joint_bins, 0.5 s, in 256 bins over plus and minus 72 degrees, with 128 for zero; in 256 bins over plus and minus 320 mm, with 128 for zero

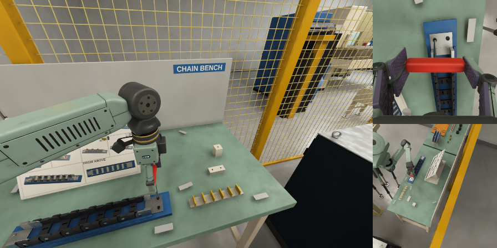R joints -69 116 61 127 52 95 -144, 534 -30 147, 0 0 -100, -98 21 0, 79. Torso joints 609. Base. Head -20 31. Camera 240 -31 502, 80 -29 -52, -34 -94 0

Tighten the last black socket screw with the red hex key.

134 117 126 129 134 136 167 148 128 128 128 128 128 128
